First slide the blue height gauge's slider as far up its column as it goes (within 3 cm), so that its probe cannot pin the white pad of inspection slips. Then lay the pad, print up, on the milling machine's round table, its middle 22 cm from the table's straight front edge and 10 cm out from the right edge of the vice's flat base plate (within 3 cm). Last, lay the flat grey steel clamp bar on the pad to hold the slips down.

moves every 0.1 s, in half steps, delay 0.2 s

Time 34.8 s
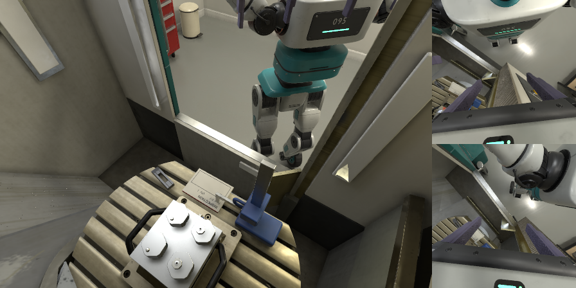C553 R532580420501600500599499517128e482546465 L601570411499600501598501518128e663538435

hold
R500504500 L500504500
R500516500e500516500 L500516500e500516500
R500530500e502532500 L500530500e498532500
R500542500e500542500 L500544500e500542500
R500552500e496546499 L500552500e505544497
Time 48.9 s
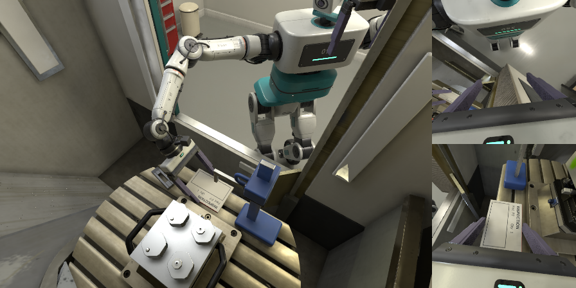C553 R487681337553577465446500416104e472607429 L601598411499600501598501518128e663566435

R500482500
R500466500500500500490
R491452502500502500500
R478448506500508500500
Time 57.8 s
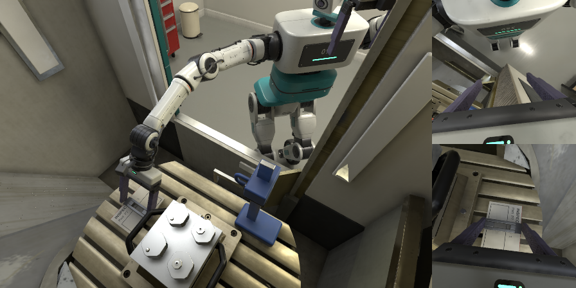C553 R429680318473587458416500554105e486610410 L601598411499600501598501518128e663566435

hold
hold
hold
hold
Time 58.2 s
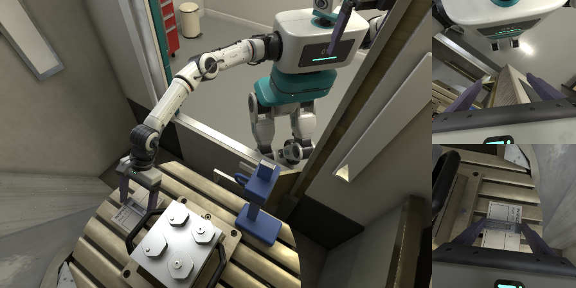C553 R429680318473587458416500554105e486610410 L601598411499600501598501518128e663566435

hold
hold
R502486502
R505466507
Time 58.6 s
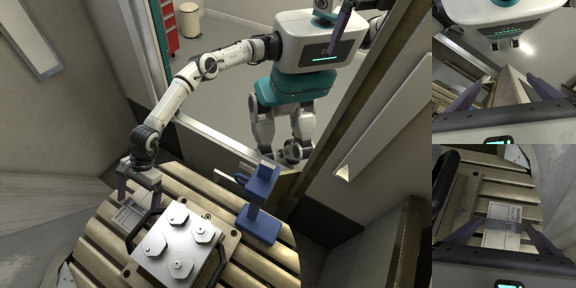C553 R429680318473587458416500554128e486610410 L601598411499600501598501518128e663566435

R513442517
R518424532
R522414543
R526414550
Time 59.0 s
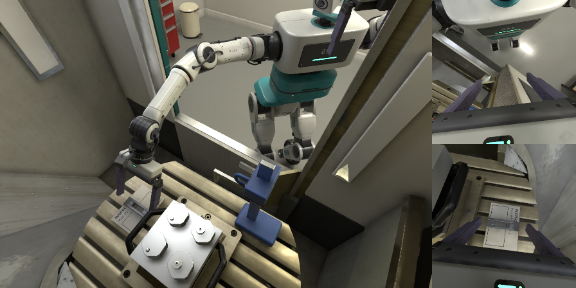C553 R431671320473587458416500554128e485603413 L601598411499600501598501518128e663566435

R526422552
R524432552
R518448541e507456542
R513464527
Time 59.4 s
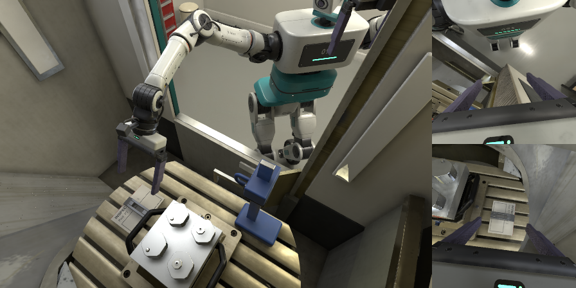C553 R436653331473586457416500554128e482587428 L601598411499600501598501518128e663566435

R507482514
hold
hold
hold
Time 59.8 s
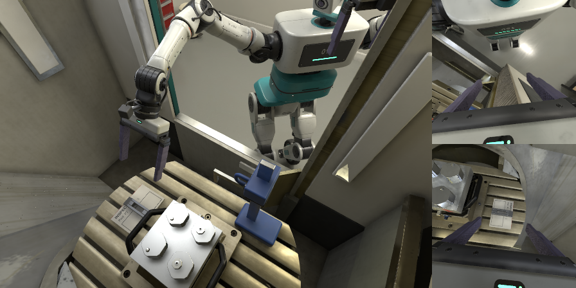C553 R438646337473586458416500554128e483580435 L601598412499600501598501518128e663566435

hold
R500500502
hold
hold
hold
